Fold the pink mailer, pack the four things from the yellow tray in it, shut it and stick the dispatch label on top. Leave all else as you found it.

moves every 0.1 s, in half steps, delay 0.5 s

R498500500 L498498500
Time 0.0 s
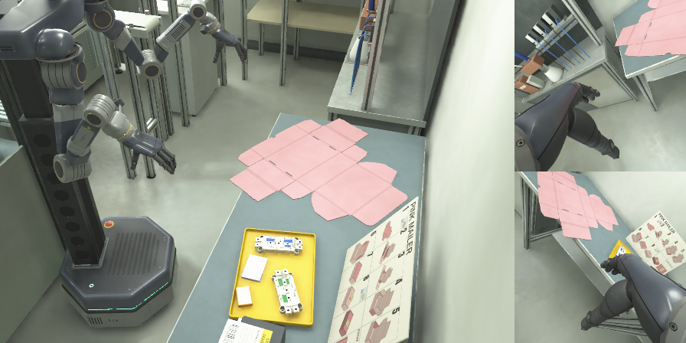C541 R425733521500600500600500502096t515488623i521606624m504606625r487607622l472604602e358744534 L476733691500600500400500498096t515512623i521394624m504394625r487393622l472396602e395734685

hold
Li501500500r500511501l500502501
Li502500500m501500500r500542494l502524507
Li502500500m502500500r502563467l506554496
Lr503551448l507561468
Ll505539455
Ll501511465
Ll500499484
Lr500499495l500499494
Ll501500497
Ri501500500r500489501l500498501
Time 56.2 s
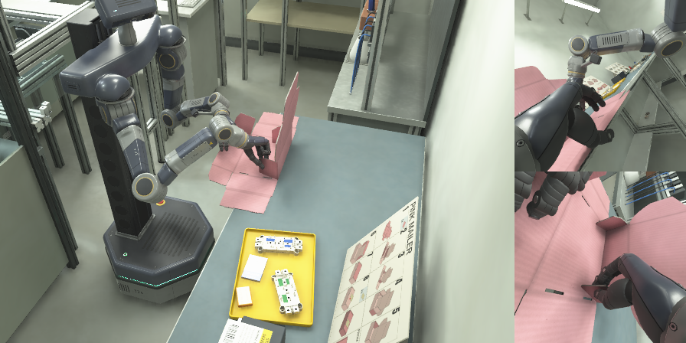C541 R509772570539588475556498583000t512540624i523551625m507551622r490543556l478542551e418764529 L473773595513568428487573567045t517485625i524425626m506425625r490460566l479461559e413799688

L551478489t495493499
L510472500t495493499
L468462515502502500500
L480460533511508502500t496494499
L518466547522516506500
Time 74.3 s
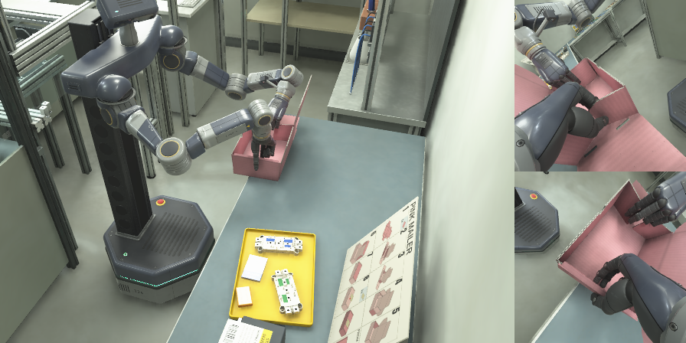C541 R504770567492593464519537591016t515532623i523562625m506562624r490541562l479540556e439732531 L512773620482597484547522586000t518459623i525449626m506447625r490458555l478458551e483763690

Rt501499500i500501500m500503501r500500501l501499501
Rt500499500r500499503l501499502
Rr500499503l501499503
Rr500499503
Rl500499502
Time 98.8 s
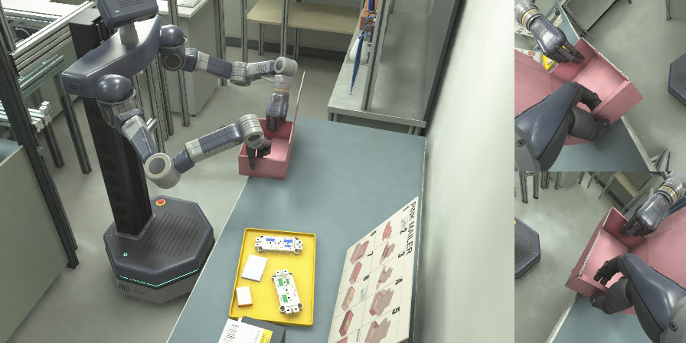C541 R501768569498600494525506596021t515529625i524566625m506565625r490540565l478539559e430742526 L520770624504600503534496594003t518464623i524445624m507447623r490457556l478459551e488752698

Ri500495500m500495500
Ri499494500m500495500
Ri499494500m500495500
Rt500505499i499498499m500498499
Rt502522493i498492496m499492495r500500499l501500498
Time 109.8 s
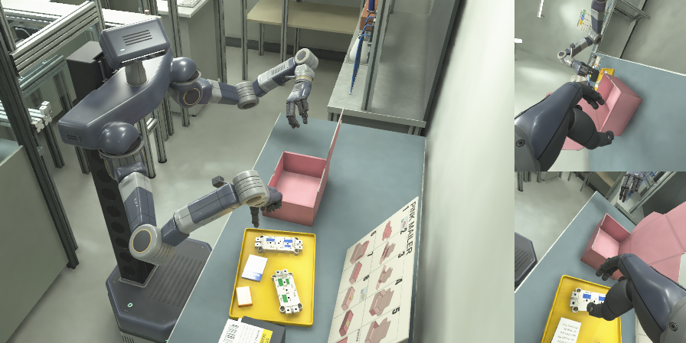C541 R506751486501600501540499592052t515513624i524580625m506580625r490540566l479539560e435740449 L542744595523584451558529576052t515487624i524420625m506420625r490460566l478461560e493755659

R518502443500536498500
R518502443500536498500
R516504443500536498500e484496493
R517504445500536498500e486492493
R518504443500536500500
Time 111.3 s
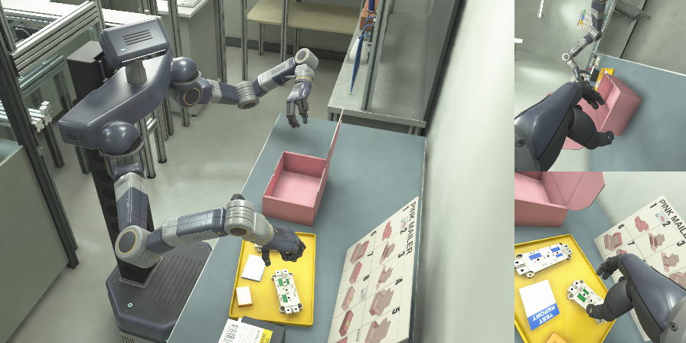C541 R520754448502600501595498531058t515510624i524583625m506583625r490540566l479539560e427739446 L542744596523584451558529576052t515487624i524420625m506420625r490460566l478461560e493755659

R498500500
hold
R498500502
R499510506500492500500
R500522508500484500500
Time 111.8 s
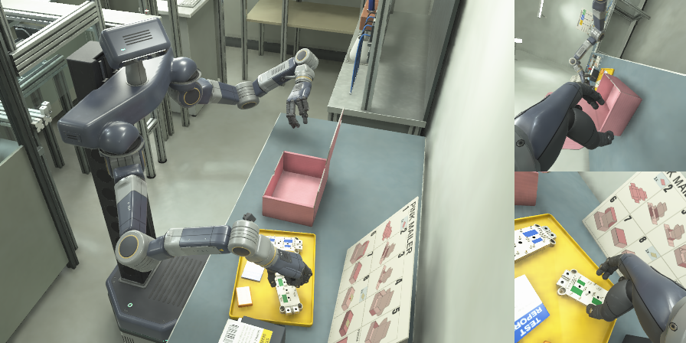C541 R523768441502600501599498516058t515510624i524583625m506583625r490540566l479539560e426744447 L542745595523584451558529577052t515487624i524420625m506420625r490460566l478461560e493755659

R501534506500486500500
R499540504
R498534502
R498522500
R498510500
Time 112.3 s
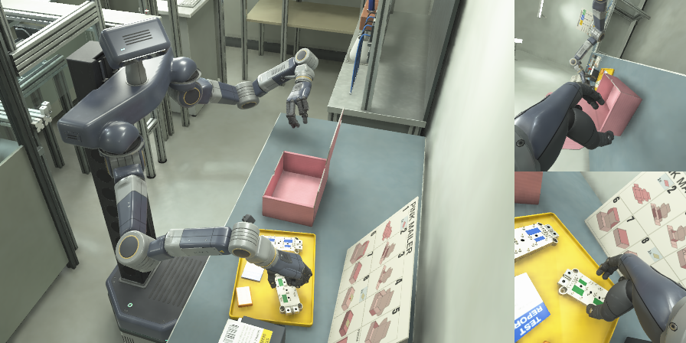C541 R523769441502600500598498520058t515510624i524583625m506583625r490540566l479539560e426744447 L542745596523584451558529576052t515487624i524420625m506420625r490460566l478461560e493755659

hold
hold
Rt500506500i500495500m500495500
hold
Ri500495500m500495500
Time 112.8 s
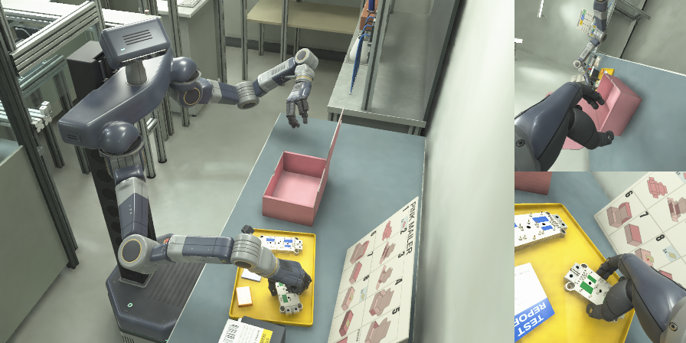C541 R524778442502600500597498525058t515510624i524583625m506583625r490540566l479539560e426749449 L542745596523584451558529576052t515487624i524420625m506420625r490460566l478461560e493755659

R498500500t501500500i500495500m500495500
Rt500499500i500499500m500495500
Rt500501500m500499500
Rt501516498i499494499m500495498r500500498l500500499
Rt502531494i499486498m500489497r500500497l501500497
Rt503539489i498482496m499484494
Rt503537490i498482496m499483495r500500497l501501497
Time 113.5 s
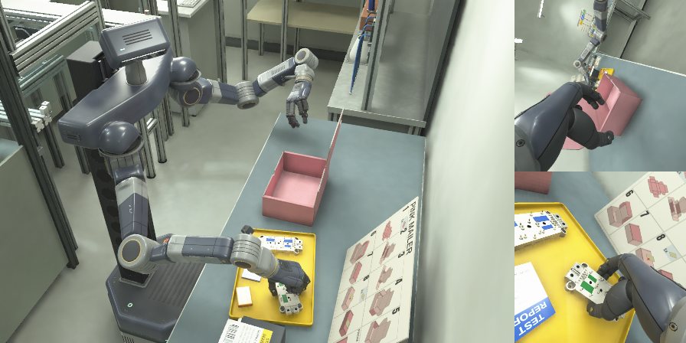C541 R524778442502600500597498525051t515512625i524578625m506577625r490540566l479539560e426749449 L542745596523584451558529576052t515487624i524420625m506420625r490460566l478461560e493755659

R500476500t503538489i498480496m499481494r500500497l501500498
R500432500r500500497l500500498
R499396506r500500497l500500498e514442487
R496388517500496500500e516436488
R490410541500486500500r500501497l500501498e513456495
R487448574500474500500e513484501
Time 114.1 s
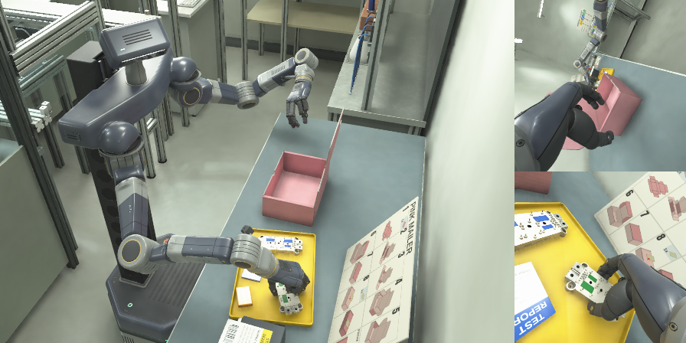C541 R523778442501600500597499525047t515515624i523577625m506576625r490540563l479539557e426749449 L542744596523584451558529576052t515487624i524420625m506420625r490460566l478461560e493755659

R486476597500466500500e513502505
R486490605500464500500r499501499l500501498e516508507
R484492608500464500500e518508508
R482494608502464500500e521508510
R484494608502464502500r500501499
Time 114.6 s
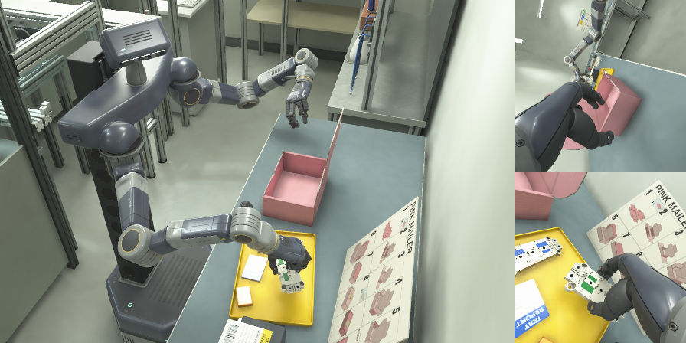C541 R523756446502600500596498529046t514515624i523577625m506576625r490540559l479540553e429737446 L542744596523584451558529576052t515487624i524420625m506420625r490460566l478461560e493755659

R488494605500464502500
R498494605500468500500
R513494606502472500500e551494526
R522494604500476500500e560484532
R530496600500478500500e566484541
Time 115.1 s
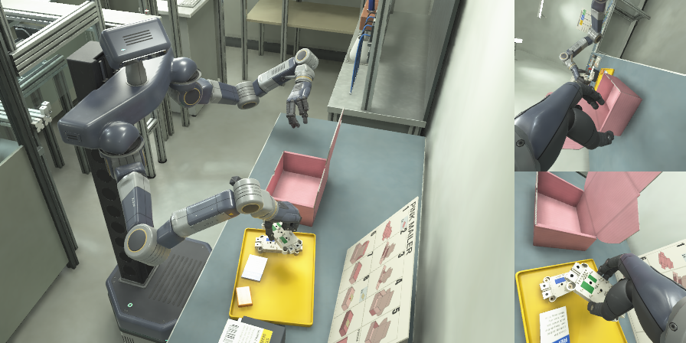C541 R519752478502600501578498562046t515515624i523577625m506576625r490541557l478541551e434739449 L542744596523584451558529576052t515487624i524420625m506420625r490460566l478461560e493755659

R534496601502478500500e570486550
R536496601500478500500e567484555
R536496599500480498500e564484560
R534496599502480498500e561482565
R534500599502480498500e558484571
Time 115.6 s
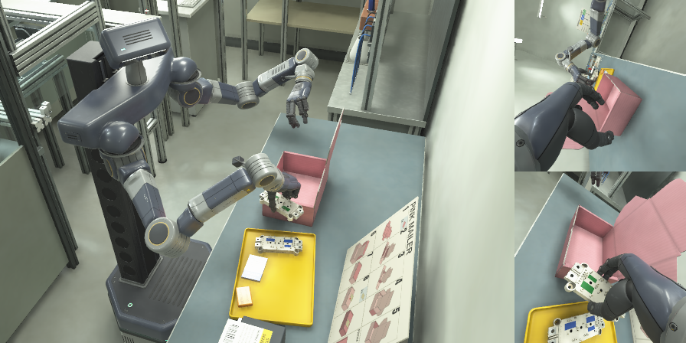C541 R521751504501600501560499580046t514515624i523577625m506576625r490542556l478541551e446738454 L542745596523584451558529577052t515487624i524420625m506420625r490460566l478461560e493755659

R535506597500480498500e553484576
R531528579500484500500
R525564550
R517592521502498498500
R505602505e490552502
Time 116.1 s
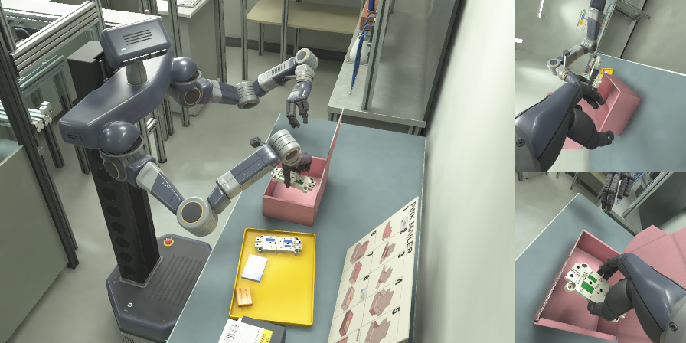C541 R532751532500600501542499591046t514515624i523577625m506576625r490542556l478541551e464733470 L542745596523584451558529576052t515487624i524420625m506420625r490460566l478461560e493755659

R498586498
R498550498
R498520498
hold
hold
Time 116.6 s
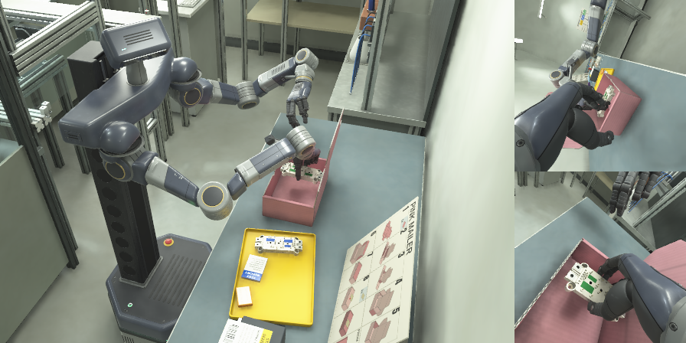C541 R540765550500600502531499595046t514515624i523577625m506576625r490542556l478541551e473737485 L542745596523584451557529576052t515487624i524420625m506420625r490460566l478461560e493755659

R498498498
R498498498
hold
R498500498t502529493i499485497m500486496r500501500
Rt501510499i500495499m500495499
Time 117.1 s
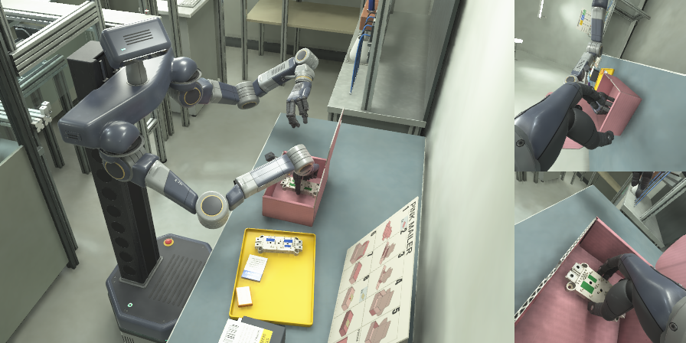C541 R541778550501600502531498595047t514515624i524577625m506576625r490542556l478541551e471744484 L542745596523584451558529576052t515487624i524420625m506420625r490460566l478461560e493755659

Rt500499500i500501500m500501500r500499500
Rt500498500i500502500m500502500r500499500
Rt500497500i500503500m500503500
Rt500496500i500504500m500504500
R498500498500500500500t500494500i500506500m500506500r500500503l500500503
Rt500495500i500503500m500504500r500499504l500499503
R496498499t501497500r500499507l501498506
R496486499t501499500l500499503
R498468498t501501500r500500504
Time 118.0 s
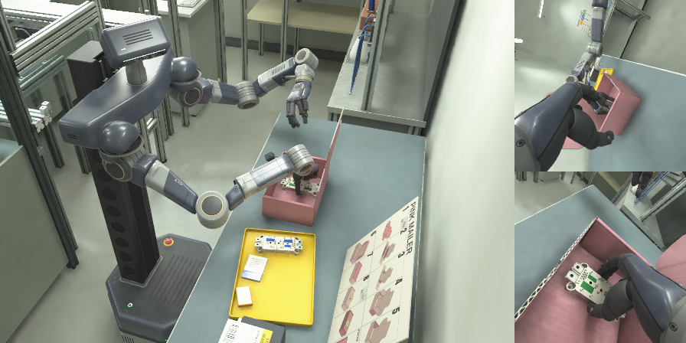C541 R541778550501600502531498595053t515512624i524580625m506579625r490542556l478541551e471744484 L542745596523584451558529576052t515487624i524420625m506420625r490460566l478461560e493755659

R498434498t500502500r500500502l500500502
R497408497t500502500r500500502
R491404486t500502500e509446496
R483416467l500500501e500452482
R472446438500498500500l500500501e484480463
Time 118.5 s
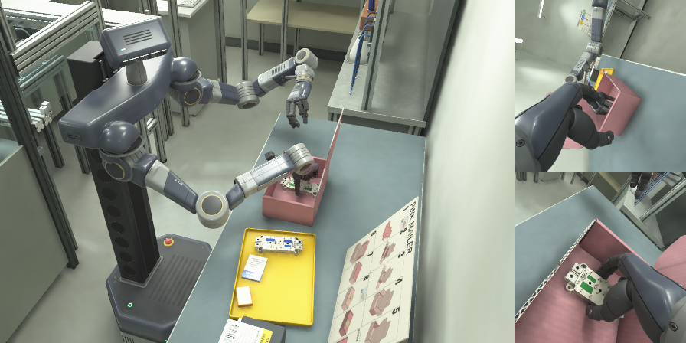C541 R541775550501600502531498595061t515508624i524584625m506583625r490540564l478540556e471742484 L542745596523584451558529576052t515487624i524420625m506420625r490460566l478461560e493755659

R463476414e470504447
R459488405500498502500e458510439
R457490405500496502500e460508445
R457490407e458508450
R457492407500498500500l501499501e457506452
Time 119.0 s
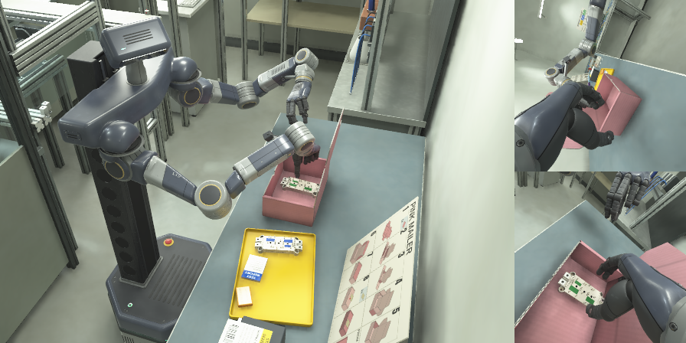C541 R538754545501600501531498595059t515510624i524584625m506583625r490540566l478540558e472732482 L542745596523584451558529576052t515487624i524420625m506420625r490460566l478461560e493755659

R459492406500496500500
R461492404
R469502402498490502500
R475512403498482502500
R484526407500478502500e485496489
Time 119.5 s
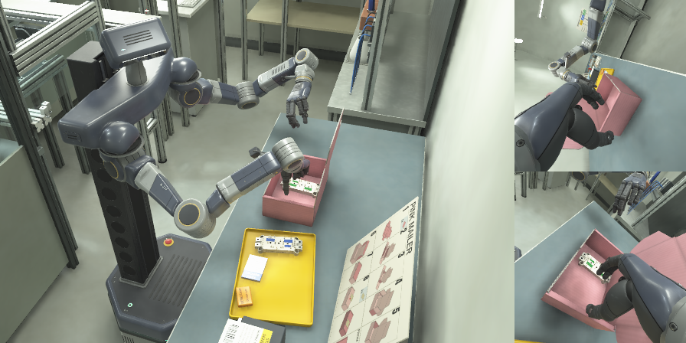C541 R527751519501600502529498596059t515510624i524584625m506583625r490540566l478540559e461734466 L542745596523584451558529576052t515487624i524420625m506420625r490460566l478461560e493755659

R492542416500478500500e492496493
R499568447498484500500e496514501
R504582479
R503556495
hold
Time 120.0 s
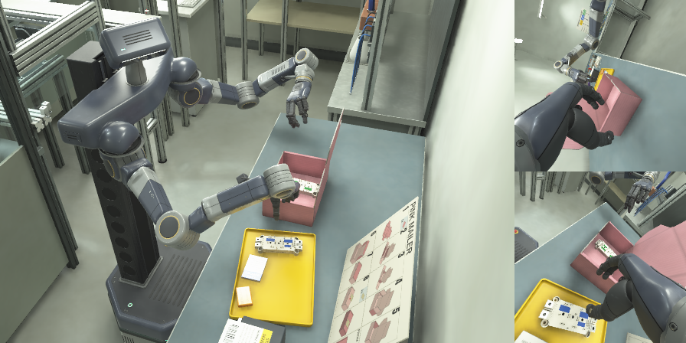C541 R519752492501600502519498598059t515510624i524584625m506583625r490540566l479539560e451736457 L542745596523584451558529576052t515487624i524420625m506420625r490460566l478461560e493755659

hold
hold
hold
hold
R497512505500488500500
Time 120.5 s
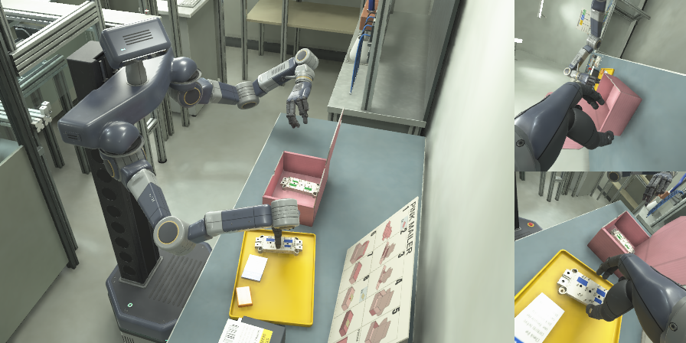C541 R519768483500600502510498600059t515510624i524584625m506583625r490540566l479539560e449741457 L542745596523584451557529576052t515487624i524420625m506420625r490460566l478461560e493755659

R498524509500478500500
R498536509500484500500
R497540503
R498534498
R498522498
R498510500
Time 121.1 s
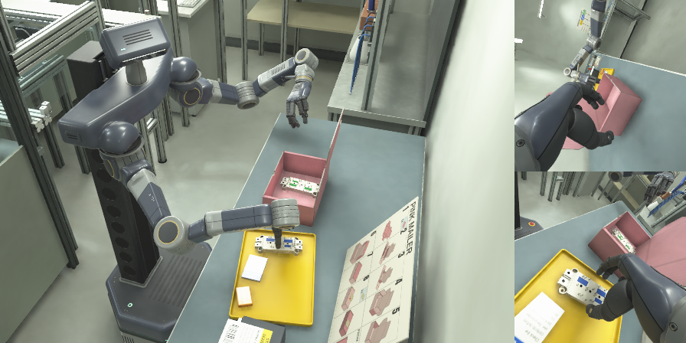C541 R519770483500600501504499600059t515510624i524584625m506583625r490540566l479539560e450741458 L542745596523584451558529576052t515487624i524420625m506420625r490460566l478461560e493755659

hold
hold
Rt500505500i500495500m500495500
hold
Ri500495500m500495500
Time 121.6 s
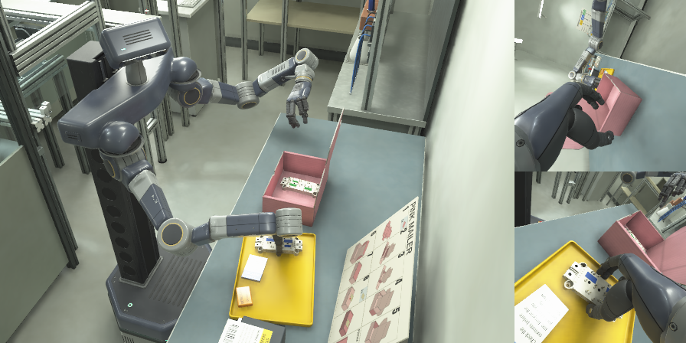C541 R519778484500600501499499600059t515510624i524584625m506583625r490540566l479539560e450745459 L542745596523584451558529576052t515487624i524420625m506420625r490460566l478461560e493755659

Rt499500500i500495500m500495500
Ri500495500m500495500
Ri500501500m500495500
Rt500507500i500498500m500498500
Rt501522497i499491499m500492498r500500498l500501498
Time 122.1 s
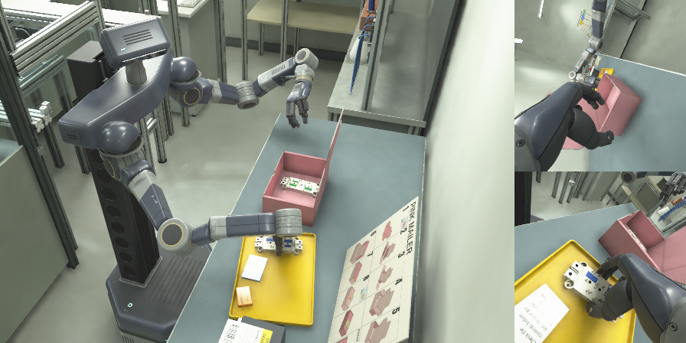C541 R519778484500600501499499600053t515512624i524579625m506579625r490540566l479539560e450745459 L542745596523584451558529576052t515487624i524420625m506420625r490460566l478461560e493755659

Rt503536492i498483497m500486495r500500497l501500497
Rt503538490i498482496m499483494l501500497
R498478500t503539489i498479495m499481493r500500497l501500497
R498438502r500500497e507466496
R498406502l500500498e513446495
R495396503r500500497l500500498
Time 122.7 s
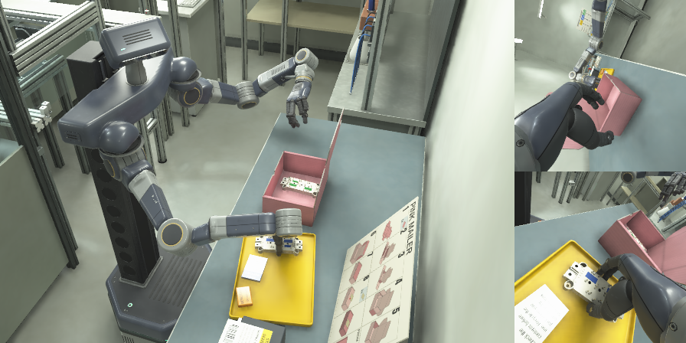C541 R519778484500600501499499600049t515512625i524577626m506575626r490540565l479539559e450745459 L542745596523584451558529576052t515487624i524420625m506420625r490460566l478461560e493755659

R494412518502510500500
R490438537500522500500r500501497l500501498
R493460555500528500500
R506478574500526500500e505506505
R519490586500520500500r499501499l500501499e520502516
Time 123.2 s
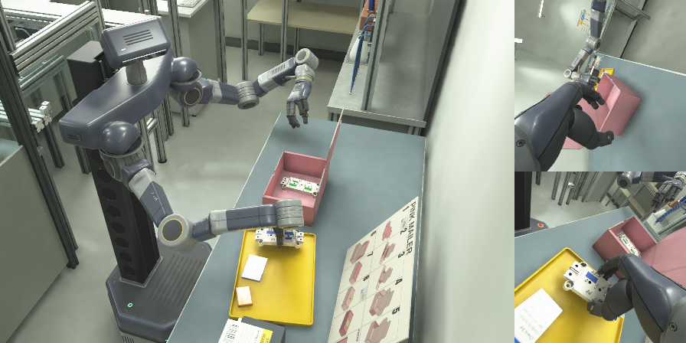C541 R519767484500600501499499600047t515514624i523576625m506575625r490540561l479539555e451739458 L542745596523584451558529576052t515487624i524420625m506420625r490460566l478461560e493755659

R528496590500514500500e530500526
R532496591502512498500e535498531
R532496591502510498500r500501499l500501499e538492535
R533502587500510500500e539494541
R534514581500508500500e538498543
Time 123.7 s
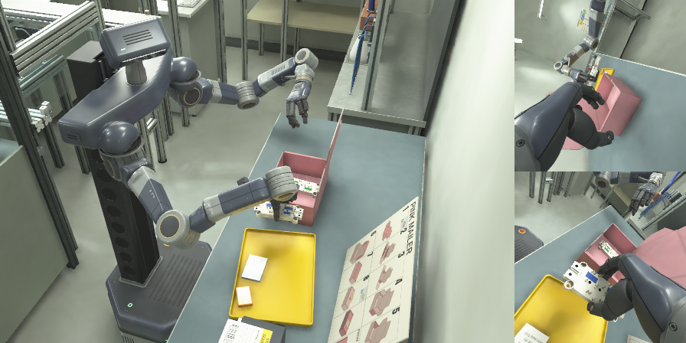C541 R519752496500600501517499598047t515514624i523576625m506575625r491541558l479540552e451735458 L542745596523584451558529576052t515487624i524420625m506420625r490460566l478461560e493755659

R528540564502506498500e526516533
R520570537e509538521
R511588514e496546509
R504594501
R500576498
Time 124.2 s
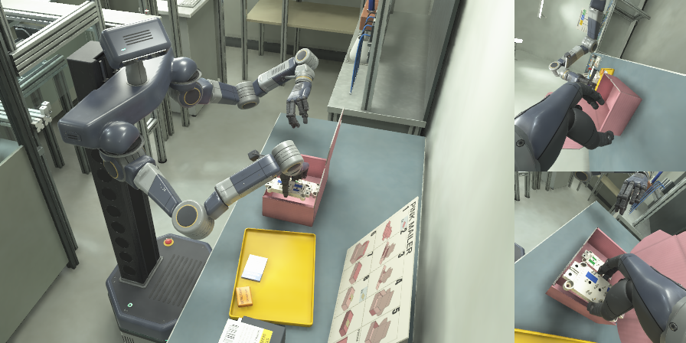C541 R529752521500600501529499596047t515514624i524576625m506575625r490542556l478542551e461734466 L542745596523584451558529576052t515487624i524420625m506420625r490460566l478461560e493755659

R496546499
R496522499
hold
hold
hold
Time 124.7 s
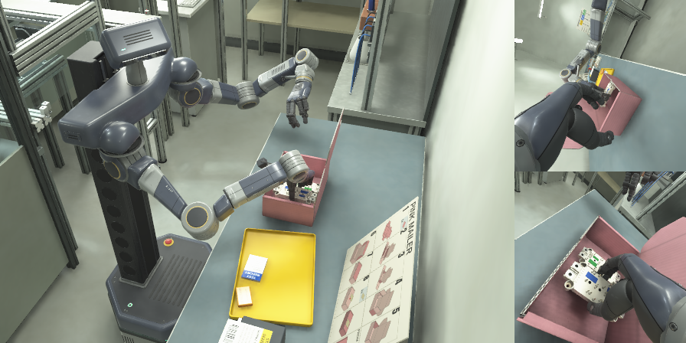C541 R534774530500600502531498595047t515514624i524576625m506575625r490542556l478542551e462746472 L542745596523584451558529576052t515487624i524420625m506420625r490460566l478461560e493755659

R498500498t502530493i499485497m500485496
R498500498500500500500t501510499i500495499m500495499
Rt500499500i500501500m500501500
Rt500498500i500502500m500502500
Rt500497500i500503500m500503500
Rt500496500i500504500m500504500
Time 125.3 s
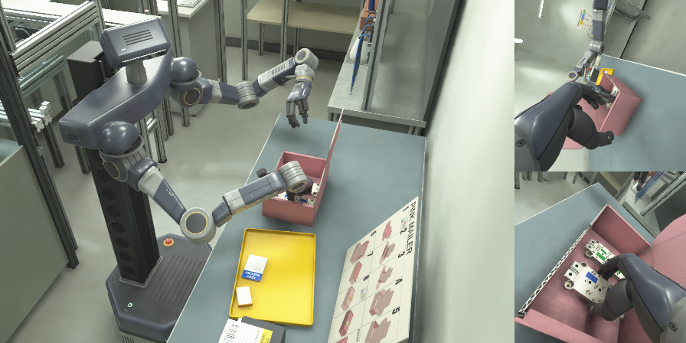C541 R534778530501600502531498595047t515514624i524576625m506575625r490542556l478542551e462748472 L542745596523584451558529576052t515487624i524420625m506420625r490460566l478461560e493755659

Rt500495500i500506500m500505500r500500503l501498502
Rt500497500i500503500r500499504l501497503
Rr500498507l501498506
Rt500500499i500499500l500499505
R498494498t500501500r500500504
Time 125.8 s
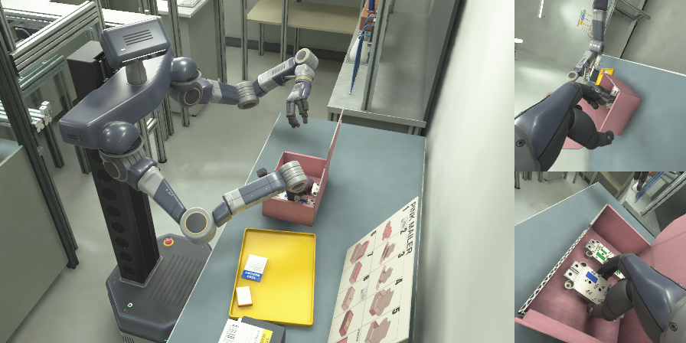C541 R534778530500600502531498595053t515511624i524580625m506578626r490542556l478542551e462747472 L542745596523584451558529576052t515487624i524420625m506420625r490460566l478461560e493755659

R498464500r500500502l500500502
R498430500t500501500r500500502l500500502
R496416501t500501500e516452501
R496416501t500501500e515450501
R498416498e515450505
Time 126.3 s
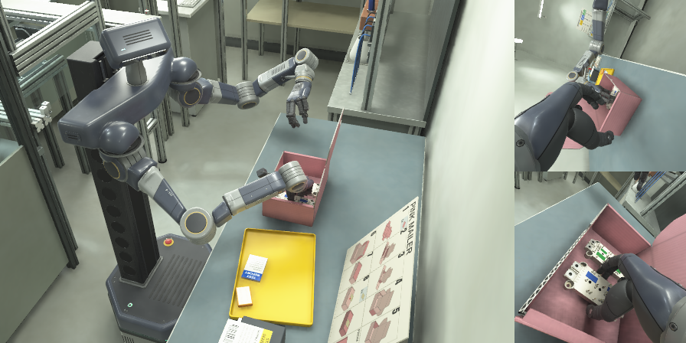C541 R534778530500600502531498595059t515509624i524583625m506582626r490540563l479539557e462748472 L542745596523584451558529576052t515487624i524420625m506420625r490460566l478461560e493755659

R498422498e516454509
R498452500e510470506
hold
R498498498
hold
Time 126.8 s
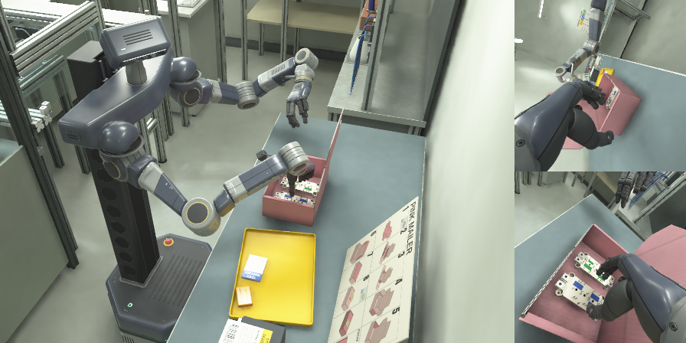C541 R534759530501600502531498595058t515510624i524583625m506583626r490540566l478539559e465738472 L542745596523584451558529576052t515487624i524420625m506420625r490460566l478461560e493755659

hold
hold
hold
R496500499
hold
hold
